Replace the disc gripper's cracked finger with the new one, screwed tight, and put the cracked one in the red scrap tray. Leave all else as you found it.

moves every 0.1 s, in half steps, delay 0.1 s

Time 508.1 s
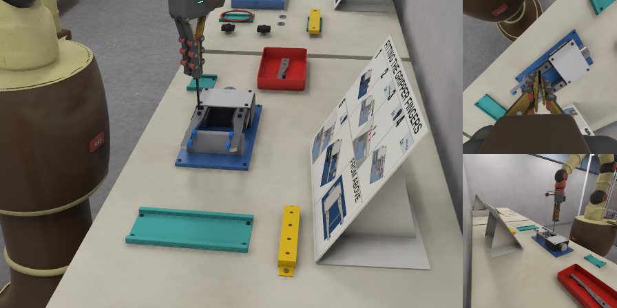C530 R477628564501600499568500573004e403487584

R495498496500476500500
R497498497500488500500
R497498497
hold
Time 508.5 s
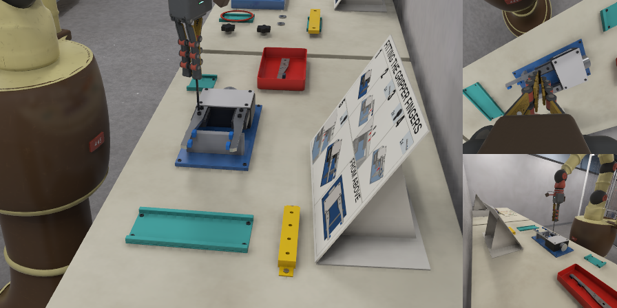C530 R477628563501600499553500585004e403487584

R497500500
hold
R498500499
hold
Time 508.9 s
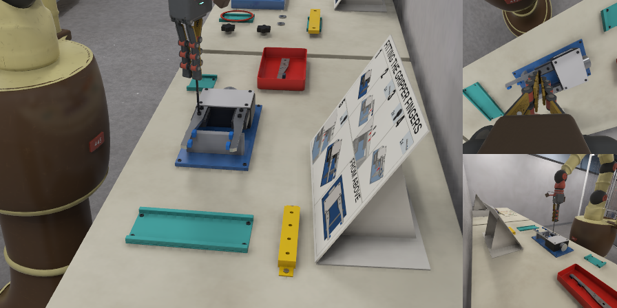C530 R477629563501600499553500585004e403487584

hold
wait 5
R498498499
hold
hold
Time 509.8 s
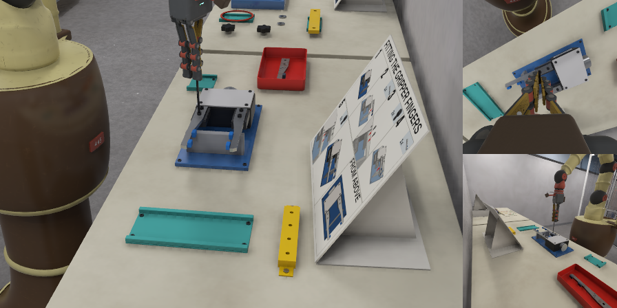C530 R477629563501600499553500585004e404487583

R497498500
hold
R498500499
hold
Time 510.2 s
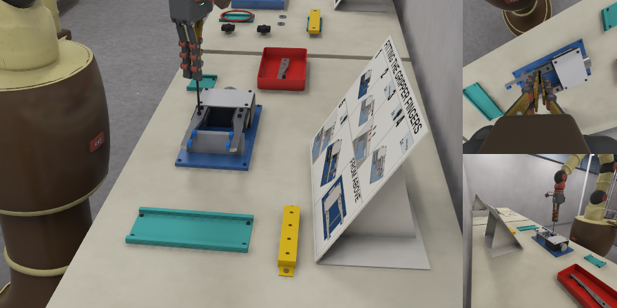C530 R477629563501600499553500585004e404487583

hold
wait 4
R498500499
R498502499
R498504499
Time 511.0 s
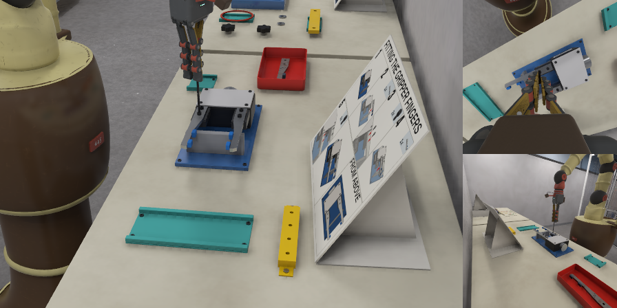C530 R477630563500600499553500585004e405487583

R498504499500504497500
R499504502498516499500
R498502499500524500500
R498502499500526500500
